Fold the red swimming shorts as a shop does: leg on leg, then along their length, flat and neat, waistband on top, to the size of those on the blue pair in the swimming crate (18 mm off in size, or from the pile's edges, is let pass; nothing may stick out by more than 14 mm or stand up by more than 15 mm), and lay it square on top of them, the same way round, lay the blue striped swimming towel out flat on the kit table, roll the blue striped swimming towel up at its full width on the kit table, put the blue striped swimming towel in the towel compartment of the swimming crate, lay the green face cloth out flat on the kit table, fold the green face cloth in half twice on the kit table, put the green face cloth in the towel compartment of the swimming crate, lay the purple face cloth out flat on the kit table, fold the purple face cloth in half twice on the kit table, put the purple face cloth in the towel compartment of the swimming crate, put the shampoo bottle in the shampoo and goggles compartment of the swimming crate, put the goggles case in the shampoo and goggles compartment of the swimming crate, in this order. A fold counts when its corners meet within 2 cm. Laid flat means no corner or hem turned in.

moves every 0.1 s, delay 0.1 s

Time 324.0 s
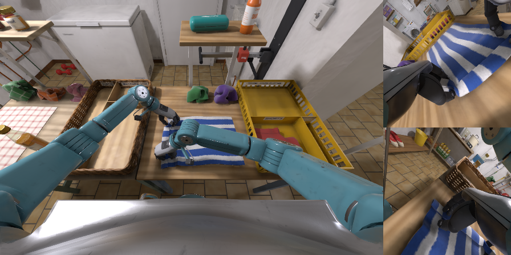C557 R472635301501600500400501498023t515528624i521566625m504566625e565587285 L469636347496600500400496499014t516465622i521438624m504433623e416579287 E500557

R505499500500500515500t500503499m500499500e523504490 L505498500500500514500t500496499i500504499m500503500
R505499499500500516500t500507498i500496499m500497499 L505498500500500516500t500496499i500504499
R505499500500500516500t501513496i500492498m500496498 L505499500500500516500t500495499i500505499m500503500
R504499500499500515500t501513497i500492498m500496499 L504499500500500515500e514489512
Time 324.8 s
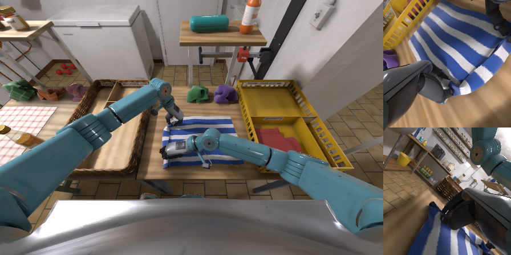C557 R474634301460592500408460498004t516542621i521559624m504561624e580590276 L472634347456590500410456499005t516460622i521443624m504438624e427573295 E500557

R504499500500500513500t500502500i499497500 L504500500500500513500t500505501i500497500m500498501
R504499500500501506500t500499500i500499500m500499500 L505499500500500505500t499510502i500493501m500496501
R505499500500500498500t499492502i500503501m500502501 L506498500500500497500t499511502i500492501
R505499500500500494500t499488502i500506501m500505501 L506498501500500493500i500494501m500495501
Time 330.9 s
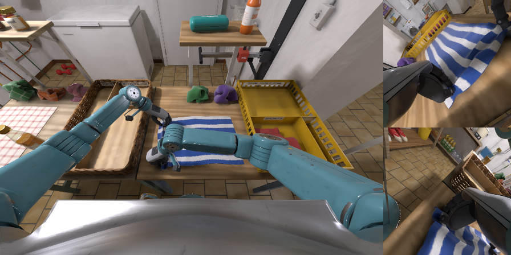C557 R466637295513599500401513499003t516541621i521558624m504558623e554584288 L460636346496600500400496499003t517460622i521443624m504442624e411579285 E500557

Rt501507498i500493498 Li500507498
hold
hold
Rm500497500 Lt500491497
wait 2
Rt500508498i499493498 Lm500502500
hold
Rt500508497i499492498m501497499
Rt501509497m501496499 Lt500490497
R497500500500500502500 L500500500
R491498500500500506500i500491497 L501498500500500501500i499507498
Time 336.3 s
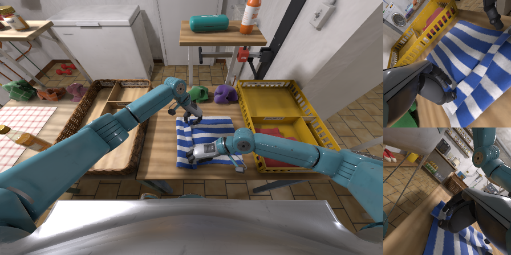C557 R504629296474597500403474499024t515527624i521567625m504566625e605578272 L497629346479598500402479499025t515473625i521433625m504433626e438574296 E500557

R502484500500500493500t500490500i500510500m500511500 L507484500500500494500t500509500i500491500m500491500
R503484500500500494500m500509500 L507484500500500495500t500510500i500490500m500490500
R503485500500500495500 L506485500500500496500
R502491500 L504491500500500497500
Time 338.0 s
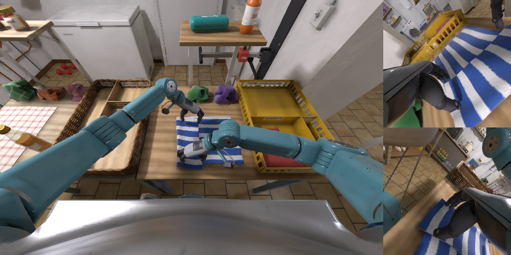C557 R500630297497600500400497499071t515504624i521590625m504590625e594579281 L497630350496600500400496499070t515495625i521410626m504410626e436575295 E500557

R500510500 L500510500500500499500
R499509500 L500509500
R500507500500500499500 L500507500500500499500
R500504500t500503500i500498500m500498500 L500504500t501499500i500502500m500502500
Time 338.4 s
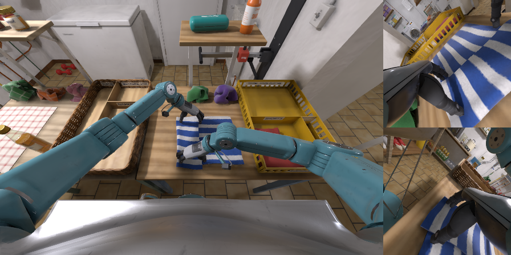C557 R500634297498600500400498499088t515495624i521598625m504598625e593580281 L497634350498600500400498499087t515504625i521403626m504403626e437576294 E500557

R499503500t500505501i500497501m500499500 L499502500t501498500m500500499
R497502500t500503500i500497500m500498500 L497501500t501491502i499505501m500503500
R497501500t500502500m500499500 L496501500t501484502i499509501m500505500
R497501501t500508500i499495500m500498500 L497501500t501484501i499510501m500506500
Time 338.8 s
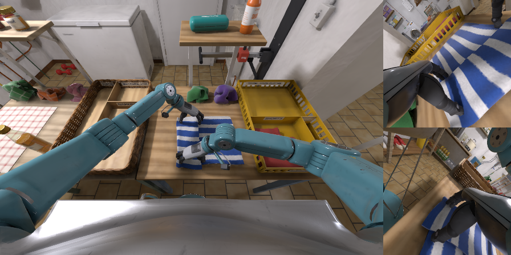C557 R499635297498600500400498499082t515499625i522596626m504596625e592581281 L497635350498600500400498499083t515503625i521405626m504403625e437577294 E500557

R497501501t501515501i499490501m500495500 L497501500t500488500
R497501501t501517500i499488501m500494500e497498504 L497501500t500491499i500505500m500503500
R497501500t501514499i500489500m500494500 L496502500t500493499i500505499m500504500
R497501500t500511499i500489499m500493500 L496502500t500493499i500505499m500505500
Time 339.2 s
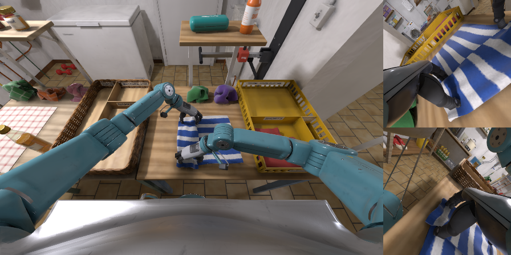C557 R497635297498600500400498499059t516514625i521587626m504589625e591581282 L495635350498600500400498499060t516488626i520416627m504410625e436577293 E500557

R498502500t500510499i500488499m500491500 L496501500t500491498i500507498m500508499
R498502500t500508499i500489499m500491500 L497501500t500489497i500510498m500510499
R497501500t500504499m500493500 L497501500t500489498i500510499m500511499
R497501500500500499500m500495500 L497501500500500501500t500493499m500508500
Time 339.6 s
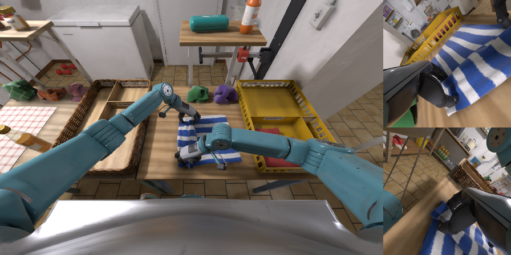C557 R496635297498600500400498499039t516524624i521577625m504580625e590581282 L494635350498600500400498499044t516480624i520423625m504418625e435577293 E500557

R498501500t500497500i500498500m500498500 L497501500t500498500m500506500
R498501500t499495501i500501500 L497500501
R497501500t499493501i500502500 L496500501t500502500i501500500m500502500
R496501500t500497501i500500501m500498501 L496500500t499505501i501498501m500501501
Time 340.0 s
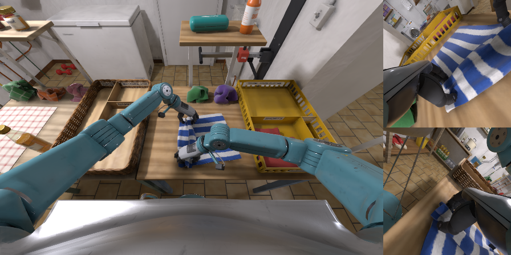C557 R495635297499600500400499499036t516523624i521573625m504575625e589581283 L493635350497600500400497499032t516474623i520429625m504426624e434577293 E500557

R496501500500500499500t500503500m500500501 L496501500t499500501i500500501m500500501
R497501500t501510499i500495500m500499500 L496501500500500501500t500495500i500503500m500501500
R497501500t501517497i500491498m500496499 L496501500t501488498i500508499m500504499
R497502500t501516497i500490498m500495499 L497500500t501485497i500510498m500506499
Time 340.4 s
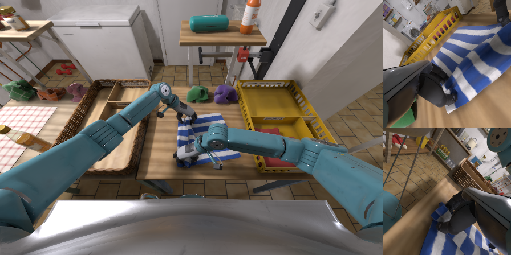C557 R493635297500600500400500499033t515524624i521571625m504573625e587582283 L491635350497600500400497499033t516475624i521429625m504426625e433577293 E500557

R497502500t501511497m500496499 L497501500500500501500i500509498m500506499
R497501500500500499500t500507498i500494499m500496500 L497501500t500490498i499508498m500505499
R497500500i500494499m500497500 L497500500500500501500t500492498i499507498m500504499
R497500500t500503499 L497500500500500501500m500504499
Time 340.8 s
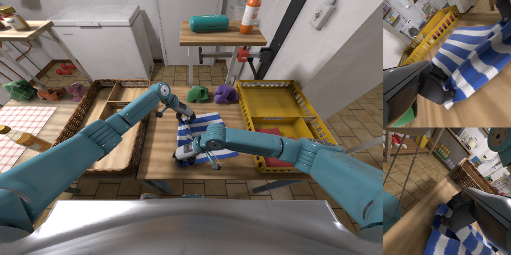C557 R492635297500600500400500499010t516539621i521562624m504567623e586582284 L489635350496600500400496499016t516465622i521436624m504432624e432577293 E500557

R497501500500500499500t500504499i500495499m500498500 L497500501500500501500t501492498i500507499
R496501500m500498500 L497501501500500502500m500504500
R496500500500500499500t500505499i500496499 L497501500500500502500i500508498
R497500500i499496499m500499500 L497500500500500502500t501491497i500508498m500505499
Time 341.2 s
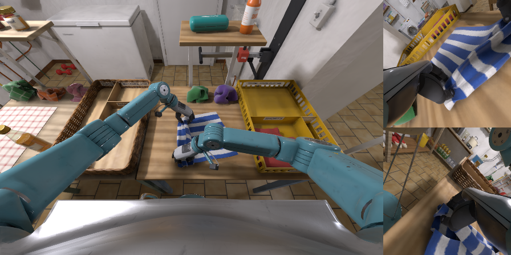C557 R490635297501600500400501499006t516540621i521559623m504563623e583582284 L488635350493600500400493499013t516464623i521437625m504434625e431577293 E500557

R498501500t500505499i499495499m500499501 Li500509498
Rt500506499m500498501
Rm500498500 Lm500504499
Rt501507498i500494498m500498499 Lt500490497m500505499
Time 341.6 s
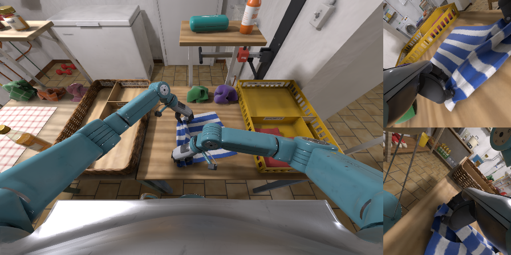C557 R490635297502600500400502499004t516541622i520559624m504562624e583582285 L487635350492600500400492499012t516464623i521438625m504435625e431577293 E500557

Ri500493498m500497499
Rt501507498
Lt501489496i499509497
Ri500493498
Rt501508497
hold
Rm500497500
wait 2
Rt501509497i500492498
hold
Rm500497499
Ri499492497
L500501500t500490497i500508498
Rm500497499 L502501500500500498500t500496499i500504499m500502499
Rt501510497 L504501500500500497500t499506501i500497500m500498500
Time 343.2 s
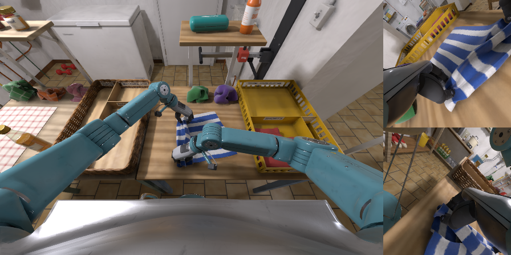C557 R490635297502600500400502499003t516541622i521558625m504560624e583582285 L488635350492600500400492499012t516464623i521438625m504436625e431577293 E500557

L505501500t499512501i500491500m500493500
L505501500500500498500t499509501i500495500m500497500
Rm501496499 L505501500t500512500i500491500m500493500
Rt501510496i500491497 L504501500500500499500t500508500i500496500m500497500
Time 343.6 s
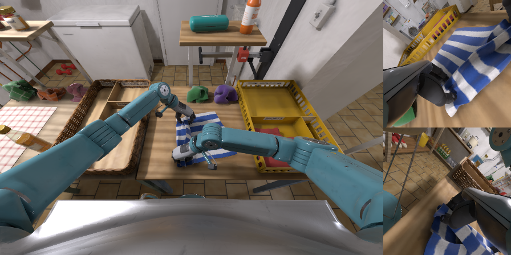C557 R490635297502600500400502499003t516541623i521558625m504560624e583582285 L489635350496600500400496499028t515474624i521431625m504431625e432577293 E500557

L504500500500500499500t500513500i500492500m500492500
L504500500t500508500i500497500m500497500
L504501500500500499500t500512500i500493500m500493500
L504501500500500499500t500507500i500496500m500496500
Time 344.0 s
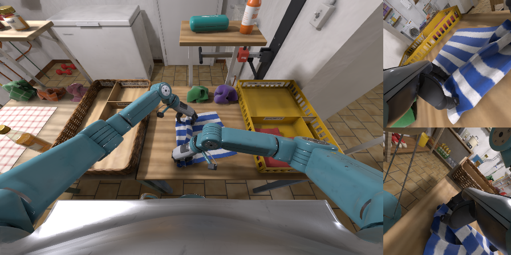C557 R490635297502600500400502499003t516541623i521558625m505560625e583582285 L491635350497600500400497499047t515486624i521424625m504424625e433577293 E500557

L504500500t500511499i500492500m500491500
L504500500t500506500i500496500m500496500
L505501500500500499500t500510499i500492500m500492500
L505501500
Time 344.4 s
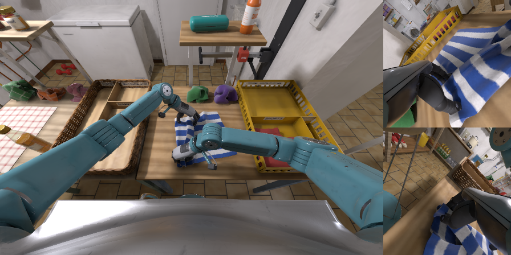C557 R490635297502600500400502499003t516541623i521558625m505560625e583582285 L493635350498600500400498499064t515496624i521417625m504417625e434577293 E500557

L505500500t499510499i500491500m500491500
L504500501t499505500m500495500
L504500501t500508500i500490500m500492500
L504500500t500504500i500494500m500495500
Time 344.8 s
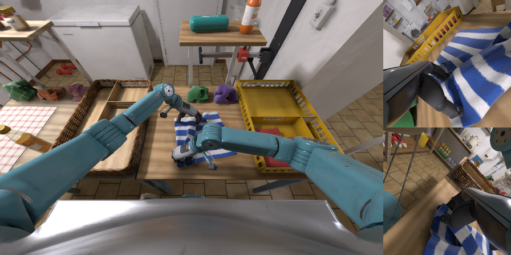C557 R490635297502600500400502499003t516541623i521558625m505560625e583582285 L495635350498600500400498499082t515505623i521408625m504409625e436577293 E500557

L504501500t500505500i500494500m501492500
L504500500500500499500t500503500i500495500
L503499500500500497500t500503499i500494499m500495500
L502499500500500495500t500501500i500495499
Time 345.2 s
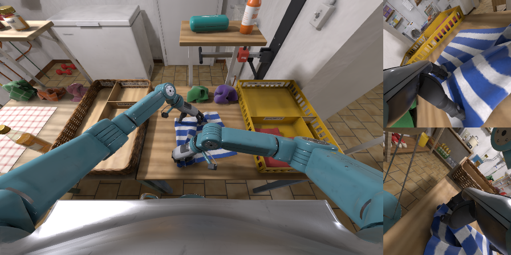C557 R490635297502600500400502499003t516541623i521558625m505560625e583582285 L497635350499600500400499499095t515511623i521400626m504401625e437577293 E500557

L501499500500500495500
L501498500500500496500t500498501i500499500
L501499500t500497501i500502500
Lt501500500i500502501m500501500
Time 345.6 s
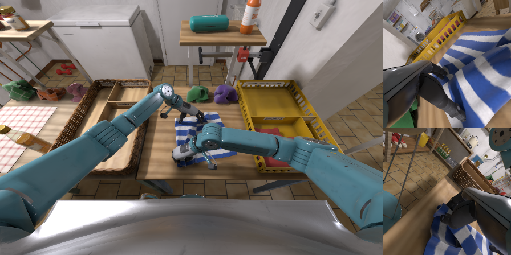C557 R490635297502600500400502499003t516541623i521558625m505560625e583582285 L498635350505600500400505499096t515512623i521396625m504399625e436578293 E500557

Lt500494502i500506502m500503501
Lt500487503i500510502m500506500
Lt500485503i500512501m500507500
Lt500490502i500506500
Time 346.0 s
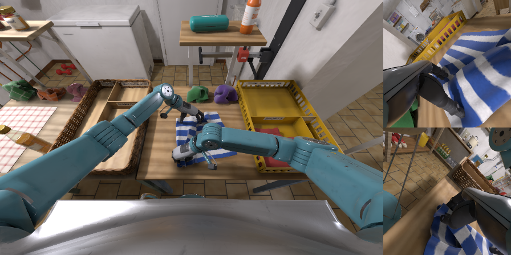C557 R490635297502600500400502499003t516541623i521558625m505560625e583582285 L498635350505600500400505499085t515505625i521406627m504403625e436578293 E500557

Lt500496501i500501499
Lt500499500
R500500500 L499501500t500502499i500498499
R497497500 L494501500t500503499i500497499
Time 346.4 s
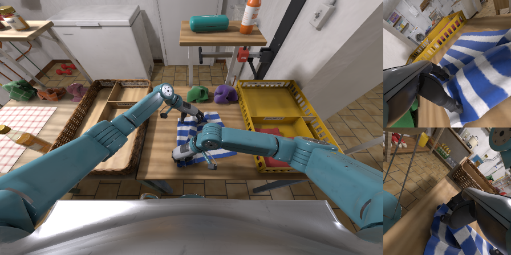C557 R490635297502600500400502499003t516541623i521558625m505560625e583582285 L498634350505600501400505499078t515500626i521409626m504407625e436578293 E500557

R494495500500500501500 L489501500
R492494500 L486501500t500503499i500495500m500496500
R491494500500500501500 L487501500t500507499i500495500m500493500e489499500
R490495500 L487501500t500507499i500495500m500493500
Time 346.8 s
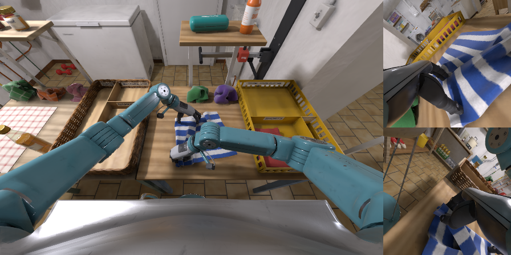C557 R487633297501600500400501499003t516541623i521558625m505559625e581582285 L493635350505600500400505499083t515503625i521404626m504404625e433579292 E500557

R490497500 L487501500t500506499i500496500
R489498500 L487501500t500504499
R488498500 L488500500
R487498500 L488500500t500501499
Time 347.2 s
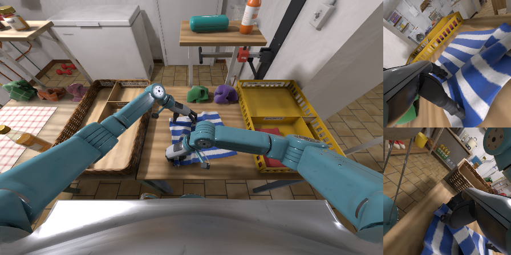C557 R483632297500600500400500499003t516541623i521558625m505559625e578583286 L488635350505600500400505499095t515509624i521399626m504399625e429579291 E500557

R486499500 L487501500
R485499500 L487501500
R485499500 L487500500
R484500500 L487500500t500500501
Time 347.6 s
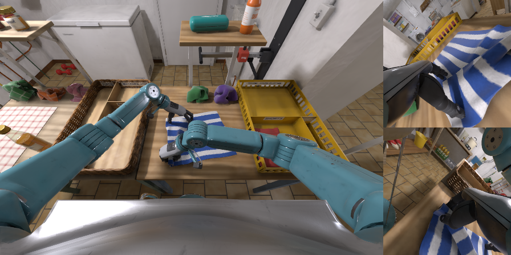C557 R477631297500600500400500499003t516541623i521558625m505559625e572583288 L483635350505600501400505499094t515509623i521399626m504399625e425579290 E500557

R485500500 L489500500
R492500500
L498501500
hold
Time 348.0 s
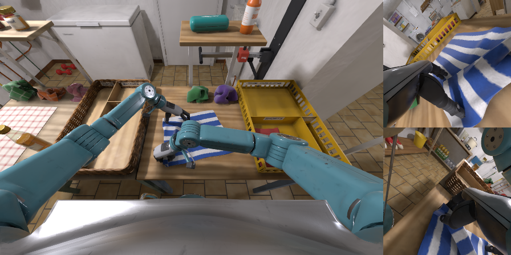C557 R472631297501600500400501499003t516541623i521558625m505559625e567584288 L479635350506600500400506499094t515508624i521399626m504399625e423579290 E500557

R500500500
Lt499500500
Lt500499500
L500501500500500502500t500495501i500503501m500502500
L500502501500500503500t500499500i500501500m501500500
L501502500500500503500t500495501i500503500m500502500
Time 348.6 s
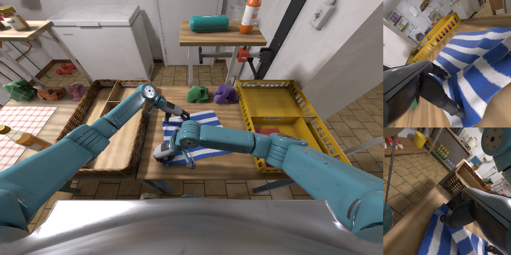C557 R472631297500600500400500499003t516541623i521558625m505559625e567584288 L479635350504600500400504499092t515507625i521399626m504399625e423579290 E500557

L500502500500500503500t500498500i500499499m500503500
L498501500t500497500i500497499
L497501500t500496500i500500498m500505500
L496501500500500500500i500502498
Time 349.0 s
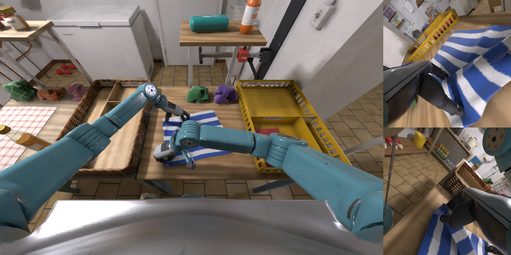C557 R472631297500600500400500499003t516541623i521558625m505559625e567584288 L478635350500600500400500499086t516505625i521404627m504402625e423578290 E500557

L496501500t500496501i500496499m500501500
L497501500t500489501i500500501m500504500
L497501500t500483500i500506501m500507500
L496501500t500484500i500509501
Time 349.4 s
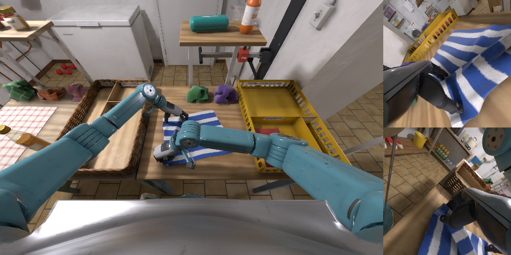C557 R472631297500600500400500499003t516541623i521558625m505559625e567584288 L477635350499600501400499499080t516499625i521402626m504406625e423578290 E500557

L496501499t500488499i500506500
L497501499t500490499i500506500m500506500
L497501500t500490498i500508499m500507499
L497501500t501490498i500508498m500508499
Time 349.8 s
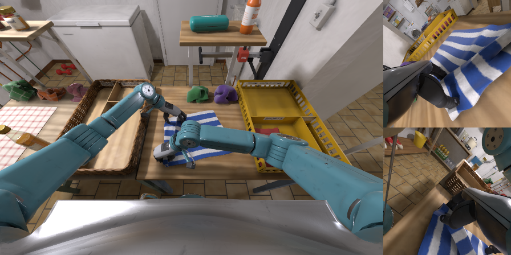C557 R472631297500600500400500499003t516541623i521558625m505559625e567584288 L475635350499600501400499499056t515484625i521412627m504413625e422578290 E500557

L496501500t501490498i500508498m500508499
L496500500t501490498i500509498m500510499
L497500500t500493499m500508500
Lt500498500i500503500
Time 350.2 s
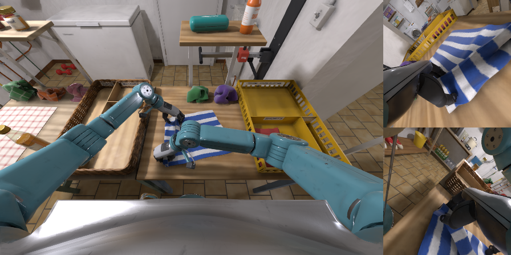C557 R472631297500600500400500499003t516541623i521558625m505559625e567584288 L474635350500600500400500499031t516471622i521425625m504426624e420578289 E500557

L500500500500500501500t499501501m500504501
Lt499503502
hold
Lm500502500
